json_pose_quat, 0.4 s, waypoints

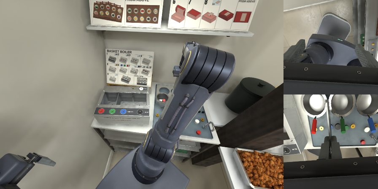R 186 -586 315, 1 0 -100, -79 -61 -1, 2. L 250 156 381, 0 0 -100, 34 -94 0, 110. Base. Head -47 48. Camera 24 -59 764, 46 -49 -74, -73 -68 0
{"right": {"position": [0.186, -0.586, 0.315], "rotation": [0.004, -0.899, 0.439, -0.003], "gripper": 0.002}, "left": {"position": [0.250, 0.156, 0.381], "rotation": [0.000, 0.985, 0.172, 0.001], "gripper": 0.110}, "base": [0.000, 0.000, 0.000], "head": [-0.819, 0.839]}

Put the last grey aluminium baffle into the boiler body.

{"right": {"position": [0.295, -0.483, 0.324], "rotation": [0.002, -0.902, 0.431, -0.002], "gripper": 0.000}, "left": {"position": [0.250, 0.157, 0.381], "rotation": [0.001, 0.985, 0.172, 0.001]}}
